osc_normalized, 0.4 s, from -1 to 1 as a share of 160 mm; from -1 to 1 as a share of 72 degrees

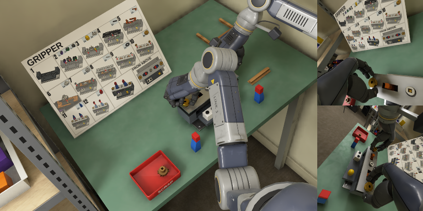R 570 -156 111, 0 -1 -100, 19 98 -1, 31, tips 15 24 124, 23 70 125, 6 70 125, -10 40 66, -21 40 59. L 573 28 112, 0 -1 -100, -80 -60 1, 31, tips 15 -24 124, 23 -70 125, 6 -70 125, -10 -40 66, -22 -39 60. Base. Camera 37 369 940, 55 -26 -79, -60 -79 -16

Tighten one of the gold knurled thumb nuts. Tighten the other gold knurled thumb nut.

[0.006, 0.006, 0.001, 0.004, 0.005, 0.378, 0.59, 0.001, 0.031, 0.000, 0.000, -0.022, 0.000, 0.000, 0.002, 0.003, 0.000, 0.000, 0.000, 0.000, 0.000, 0.000, -0.004, -0.002, 0.004, 0.008, 0.000, 0.378, 0.53, -0.003, 0.008, 0.001, 0.000, 0.029, 0.000, 0.000, 0.039, 0.000, 0.000, 0.000, 0.000, 0.000, 0.000, 0.000, 0.000, 0.000, 0.000]
